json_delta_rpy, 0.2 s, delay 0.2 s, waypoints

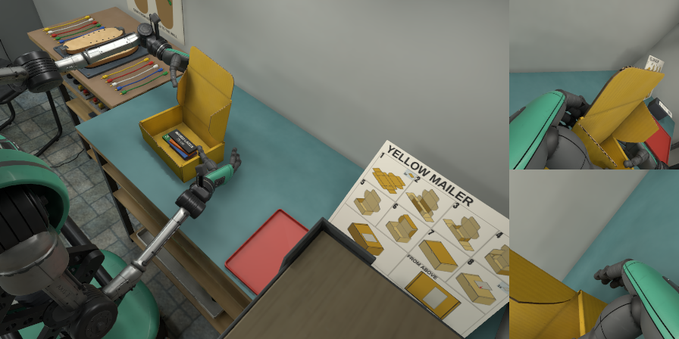R 556 -146 67, 54 84 -10, 82 -55 -17, 96, tips 26 -8 124, 21 104 125, 4 106 125, -13 107 122, -28 104 102. L 612 38 193, -48 -82 -32, -88 46 13, 66, tips 15 -1 124, 21 -81 125, 4 -82 126, -13 -82 121, -27 -83 109. Base. Camera 73 -651 826, 52 38 -76, 68 -73 10

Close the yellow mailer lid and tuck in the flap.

{"right": {"position": {"x": -0.6, "y": 1.2, "z": -10.4}, "rotation": {"roll": -1.0, "pitch": -0.6, "yaw": 0.9}, "thumb": {"thumb_x": -19.4, "thumb_y": 2.3, "thumb_z": -0.6}, "index": {"index_x": 0.0, "index_y": 1.9, "index_z": -0.3}, "middle": {"middle_x": 0.1, "middle_y": 0.2, "middle_z": 0.0}, "ring": {"ring_x": 0.1, "ring_y": -0.9, "ring_z": -0.4}, "little": {"little_x": 0.4, "little_y": -0.3, "little_z": 0.2}}, "left": {"position": {"x": 2.9, "y": 3.8, "z": 1.6}, "rotation": {"roll": 0.0, "pitch": 0.1, "yaw": 0.0}, "grip": 0.60, "thumb": {"thumb_x": 1.0, "thumb_y": -0.9, "thumb_z": 0.1}, "index": {"index_x": 0.0, "index_y": 8.1, "index_z": 0.0}, "middle": {"middle_x": 0.0, "middle_y": 9.0, "middle_z": 0.0}, "ring": {"ring_x": 0.0, "ring_y": 8.1, "ring_z": 0.0}, "little": {"little_x": -0.1, "little_y": 8.3, "little_z": 0.1}}, "base": {"forward": 0.6, "left": 0.0, "turn_left": 0.0}}
